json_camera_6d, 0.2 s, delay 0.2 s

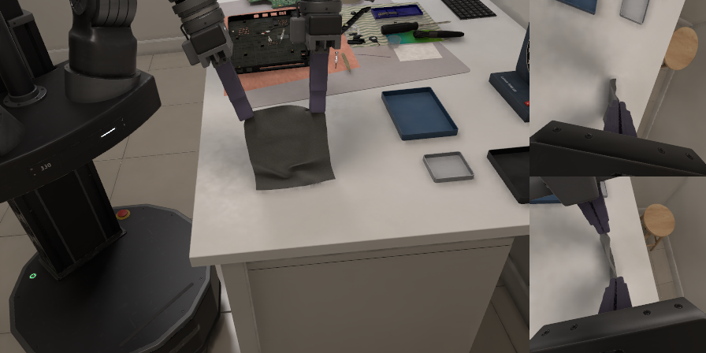R -34 -108 753, 38 83 40, 5 41 -91, 2. L 87 -120 759, 2 91 41, 4 41 -91, 2. Camera 1303, -8 -76 -65
{"right": {"position": [-0.034, -0.108, 0.753], "rotation": [0.923, -0.367, -0.115, 0.050, 0.411, -0.910], "gripper": 0.002}, "left": {"position": [0.087, -0.120, 0.759], "rotation": [0.999, -0.033, 0.033, 0.043, 0.410, -0.911], "gripper": 0.002}}

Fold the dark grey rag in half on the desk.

{"right": {"position": [-0.034, -0.104, 0.818], "rotation": [0.923, -0.367, -0.115, 0.050, 0.411, -0.910], "gripper": 0.005}, "left": {"position": [0.088, -0.116, 0.823], "rotation": [0.999, -0.035, 0.031, 0.042, 0.416, -0.908], "gripper": 0.000}}
